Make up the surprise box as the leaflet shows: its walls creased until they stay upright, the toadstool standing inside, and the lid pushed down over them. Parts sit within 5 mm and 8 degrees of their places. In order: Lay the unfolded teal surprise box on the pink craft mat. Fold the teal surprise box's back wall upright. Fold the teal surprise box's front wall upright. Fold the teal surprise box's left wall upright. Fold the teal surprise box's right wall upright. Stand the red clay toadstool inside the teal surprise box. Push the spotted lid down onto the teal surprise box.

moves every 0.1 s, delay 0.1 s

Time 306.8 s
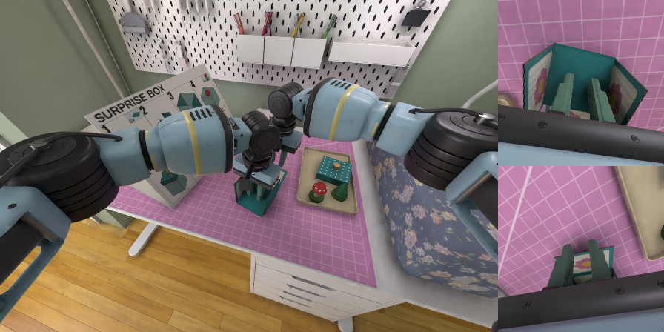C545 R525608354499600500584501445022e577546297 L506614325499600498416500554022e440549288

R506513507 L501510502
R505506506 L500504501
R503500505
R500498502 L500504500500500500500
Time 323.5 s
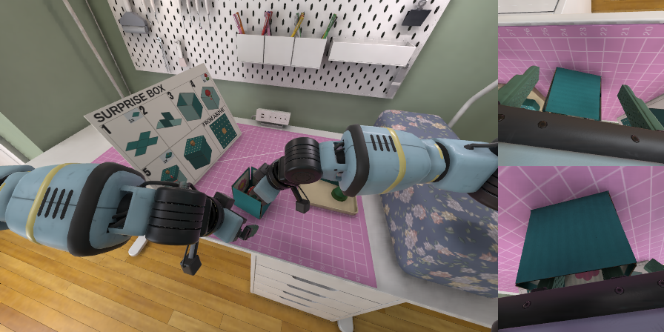C545 R505611325459587528444501417040e601551290 L493607304530584545417500555110e400549278

R501500500499500500506
hold
hold
hold
hold
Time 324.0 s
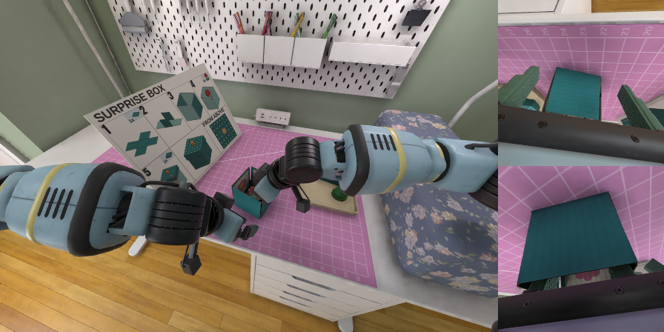C545 R505611325459587528444500417054e601551290 L493607304530584545417500555110e400549278

hold
hold
R500498500
R500489500
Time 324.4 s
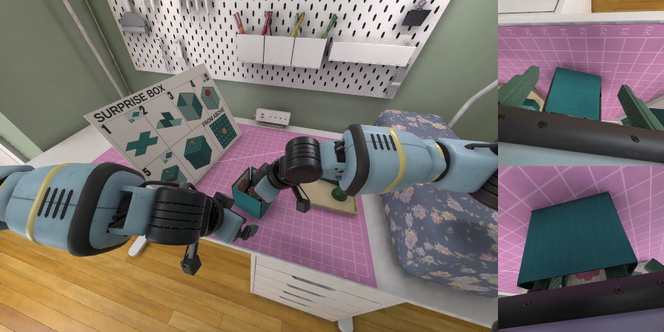C545 R505611325459587528444500417046e601551290 L493607304530584545417500555110e400549278

R500477500
R501463500
R506456502500502500500e508475497
R525470507500510500500e517481491
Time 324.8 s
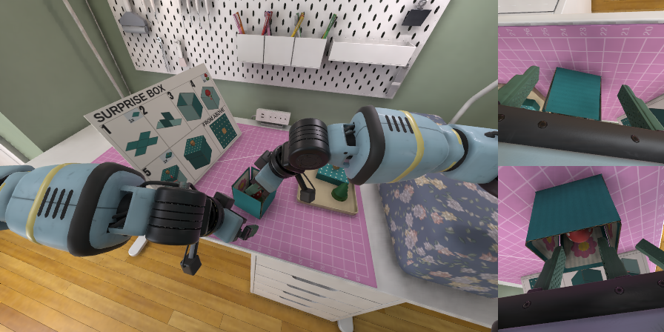C545 R505598325459587528444500417046e602547290 L493607304530584544417500555110e400549278

R545490512500518500500e530493483
R556499516500523500500e534499479
R557501517500524500500e532500478
R556501517500524500500e527500479
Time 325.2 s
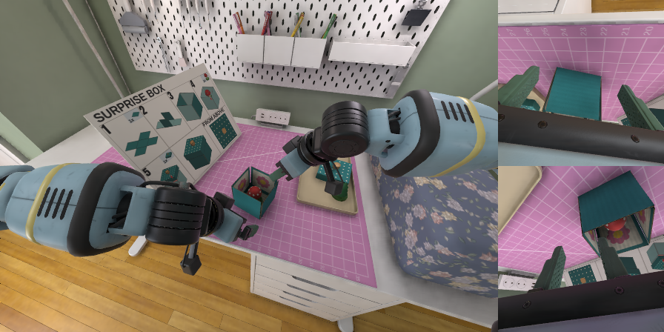C545 R525593331468587538423500436046e613542283 L493607304530584544417500555110e400549278

R557501516500524500500e526500478
R558500515500524500500e524500478
R558500514500524499500e520500480
R557502514500524499500e518502481
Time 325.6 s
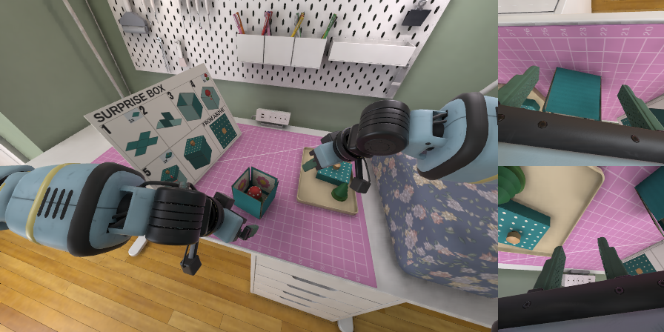C545 R550593337484586547405500468046e624542273 L493607304530584544417500555110e400549278

R554503514500523500500e515502483
R544503511500519500500e511501487
R532501508500513499500
R516500504500507499500
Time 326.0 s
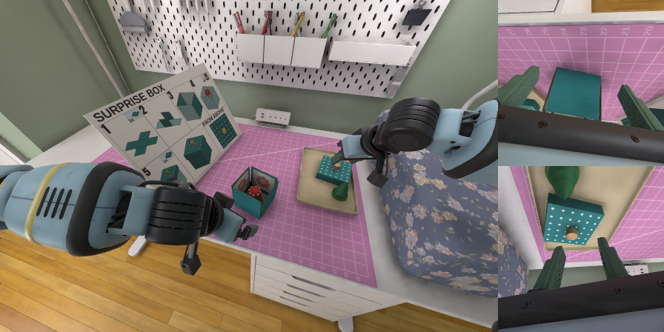C545 R571594342499587550400500498046e631542266 L493606304530584545417500555110e400549278

hold
hold
hold
hold
R500510508
